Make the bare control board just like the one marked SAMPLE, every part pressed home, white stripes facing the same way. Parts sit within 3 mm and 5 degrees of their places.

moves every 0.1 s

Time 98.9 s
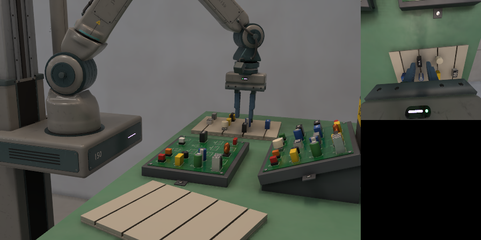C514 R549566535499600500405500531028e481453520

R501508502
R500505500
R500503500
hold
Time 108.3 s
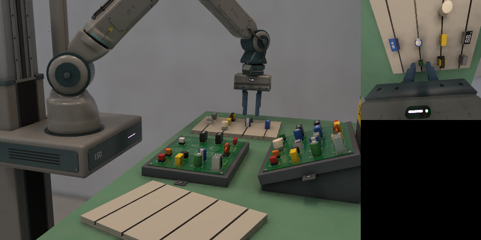C514 R559571563500600500405500531028e493463532

R500512500
hold
R500502500
hold
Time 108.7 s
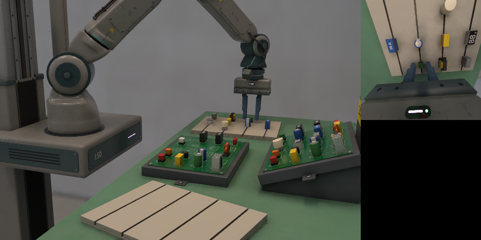C514 R559574563500600500405500531028e494465533

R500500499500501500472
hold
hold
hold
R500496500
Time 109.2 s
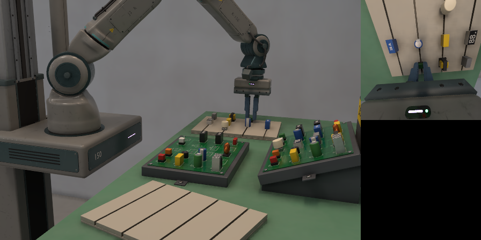C514 R559574563500600500405500532012e494465533

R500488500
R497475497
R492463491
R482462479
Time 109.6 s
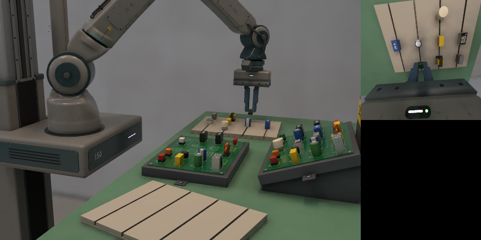C514 R558565562500600500405500532012e490460531

R471472467
R464485458
R462494455
R461498455
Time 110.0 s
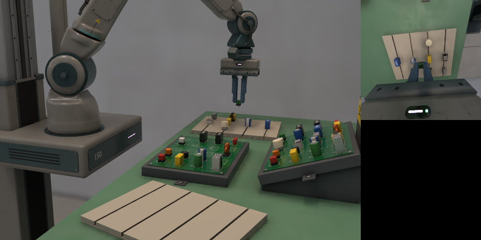C514 R544557547500600500405500532012e475450524

R461499454500500500500
R461499454500501500500
R461500454
R461500454
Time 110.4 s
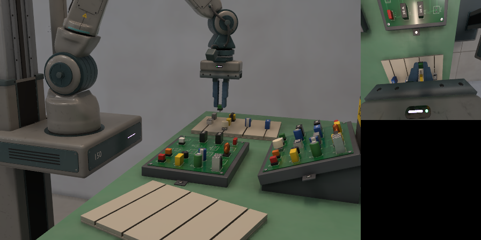C514 R528557528500600500405500533012e461443519

R460500454
R461500455500501500500
R463502457
R470504464
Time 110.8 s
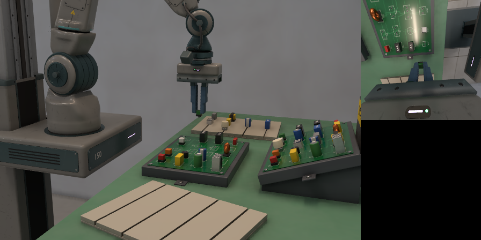C514 R512557510501600500406500533012e448439518

R479507476
R489508487
R496508495
R499506499
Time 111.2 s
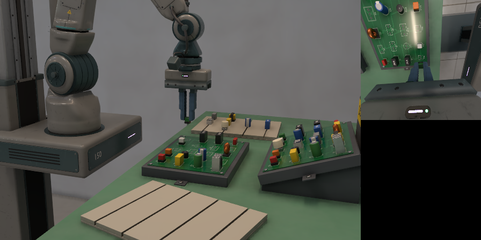C514 R506560504500600500406500533012e446439517

hold
R500501500
hold
hold
hold
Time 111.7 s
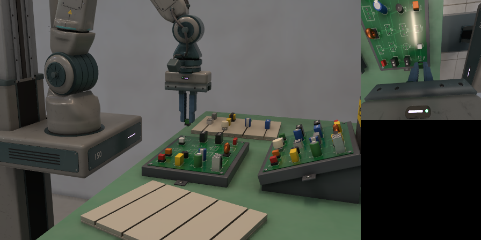C514 R506561504500600500406500533012e447439516

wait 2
R500504500
R500509499
R499514499
R499516499500501500500
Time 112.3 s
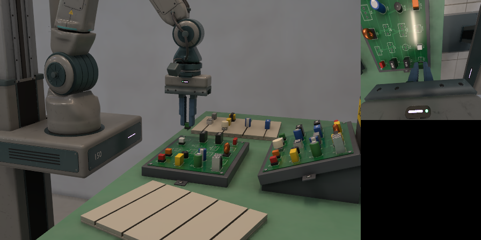C514 R506564503500600500406500533012e450440515

R500515500
R500512500
R500509500
R499508500
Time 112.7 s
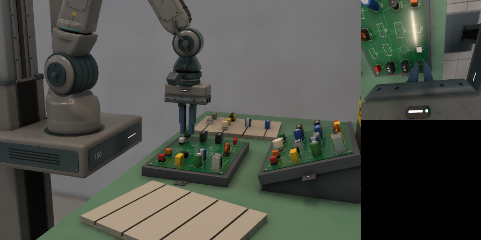C514 R506570503500600500406500534012e454441513

R500507500
R500507501
R500505501
hold
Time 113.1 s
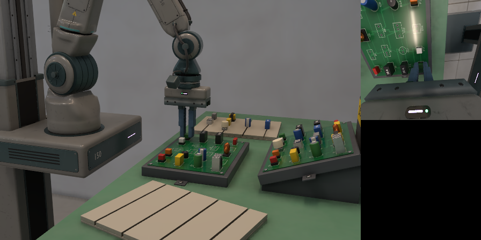C514 R506571503500600500406500534012e455442512

hold
R501500500500500500500
hold
hold
hold
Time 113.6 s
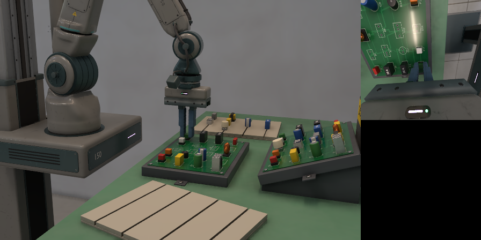C514 R506571503500600500406500534012e455442513

R500500500
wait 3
R500500500500500500514
R500500500500500500506
hold
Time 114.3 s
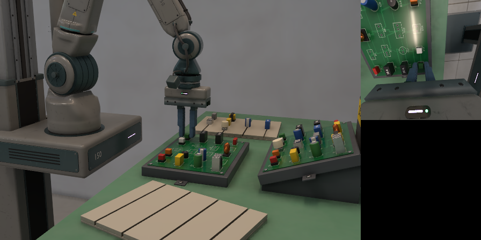C514 R506571503500600500406500534018e455442513

hold
R500498500
R500491501
R502483504
R509480515
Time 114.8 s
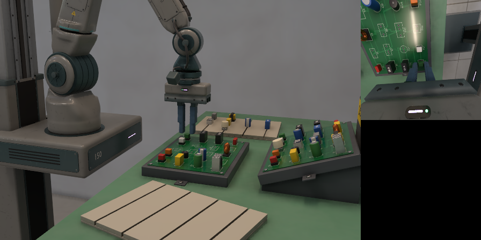C514 R506568504500600500406500534018e452441514

R517482526501500500508
R524489536
R526495540500499501500
R527499542
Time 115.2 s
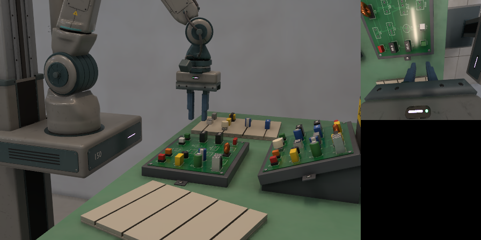C514 R515562516500600500406500534026e454441517

R527500541500499500500
R527500541
R527500541
R527501542500499500500
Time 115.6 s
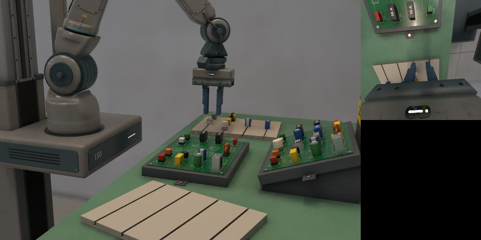C514 R526562533500600500406500533026e464444520

R527501541
R527503541501499500500
R524505537501499500500
R518508527
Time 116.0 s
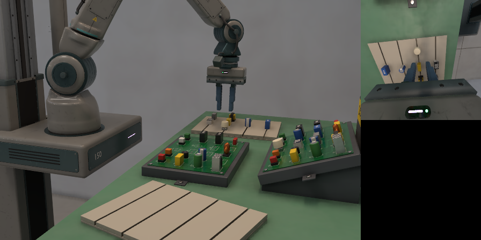C514 R537563549499600500405499532026e474449525

R510509516500499499500
R504509506
R501507502
R501505500
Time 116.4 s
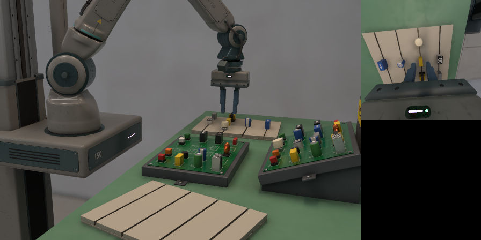C514 R540567554500600500405500531026e479452527

hold
hold
hold
R499505500500501500500
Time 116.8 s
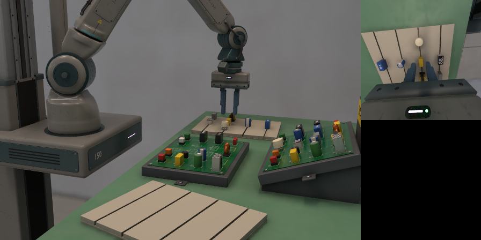C514 R540568554500600500405500531026e479452527

R500510500
R500514500
R500513500
R499512500
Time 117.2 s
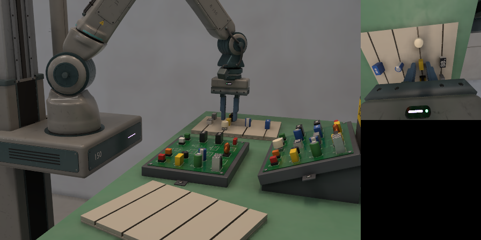C514 R540573554500600500405500532026e482454527

R499510500
R500506500
hold
hold
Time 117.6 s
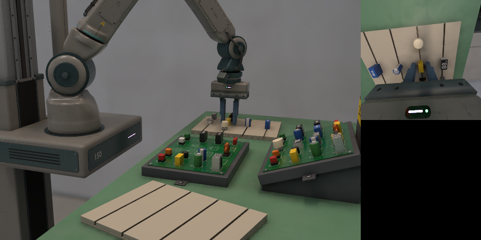C514 R540575554500600500405500532026e483455528

R500500500500500500474
hold
hold
hold
R500495500
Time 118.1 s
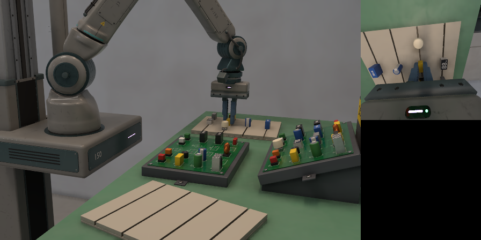C514 R540575554500600500405500532011e483455528

R500487500
R500475497
R499464491
R499463479
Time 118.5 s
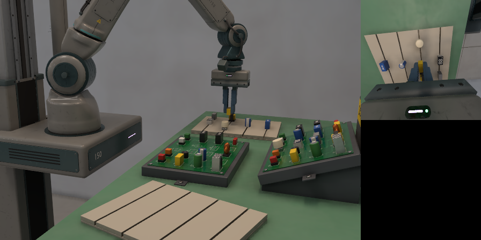C514 R540564551500600500405500532011e478451526

R498471464
R497483454
R496492449
R496498448500501500500
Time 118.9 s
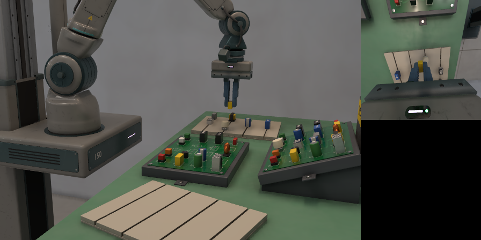C514 R538557533500600500405500532011e470447520

R496500448
R496500448
R496500448
R496500447
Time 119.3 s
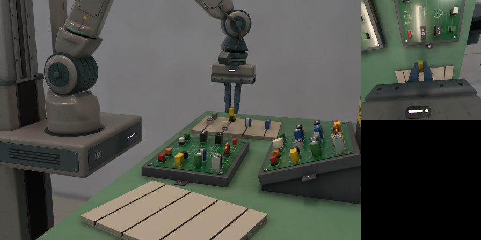C514 R536558512500600500405500532011e467446513

R496500447
R496501448500501500500
R496502449
R497505457
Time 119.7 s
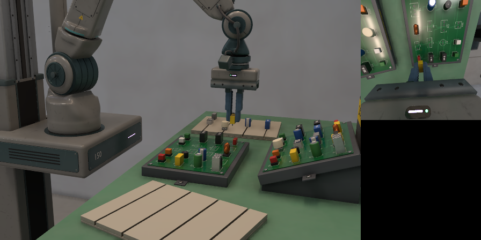C514 R534558491500600501406500533011e466447506

R498506470
R499507485
R499507495
R500507499
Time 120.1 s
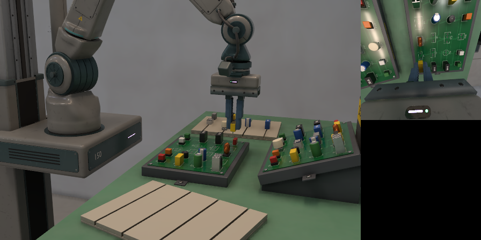C514 R534561485500600500406500533011e467448502

hold
hold
R500500501
hold
hold
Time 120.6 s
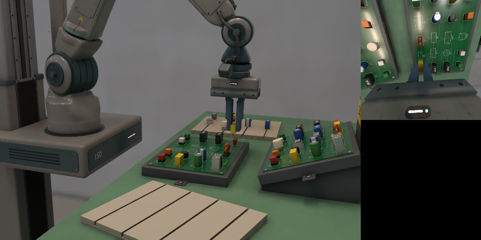C514 R534562485500600500406500533011e468449502

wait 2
R499504497
R498509494500501500500
R498515494
R498517495
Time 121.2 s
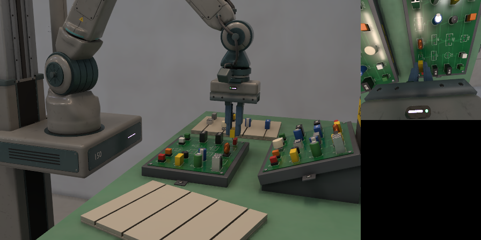C514 R533565484500600500406500534011e469450500

R499516497
R499513499
R500510500
R500508500
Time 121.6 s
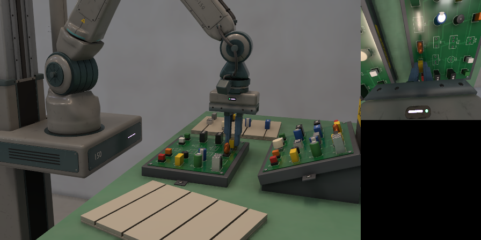C514 R533571483500600500406500534011e472452499

R500507500
R500507501
R500505501
R500505501500500500500
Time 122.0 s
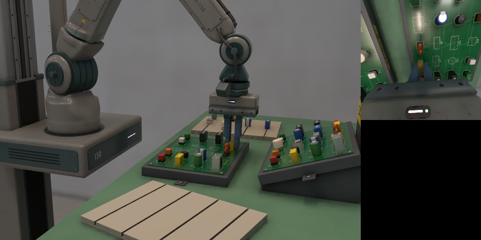C514 R533572483500600500406500534011e473452498

hold
hold
R501500500
hold
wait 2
